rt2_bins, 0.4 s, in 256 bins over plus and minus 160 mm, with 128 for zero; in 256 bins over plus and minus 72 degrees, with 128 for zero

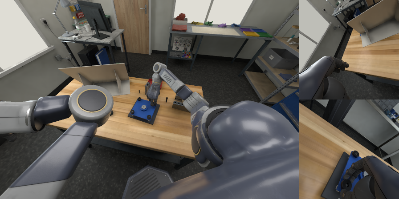R 475 -296 866, 0 1 -100, -63 78 1, 20, tips 16 27 124, 24 61 125, 6 62 125, -10 43 56, -22 42 51. L 467 274 1121, 0 0 -100, -100 -1 0, 96, tips 15 12 123, 21 -106 124, 4 -106 125, -13 -107 122, -28 -104 102. Base. Head -30 50. Camera 100 -40 1437, 56 -32 -76, -50 -87 0

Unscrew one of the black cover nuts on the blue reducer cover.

0 128 128 127 128 127 95 188 130 113 132 129 137 130 128 136 130 128 128 128 128 128 128 128 128 128 128 128 128 0 128 128 128 128 128 128 128 128 128 128 128 128 128 128 128 128 128 128 128 128
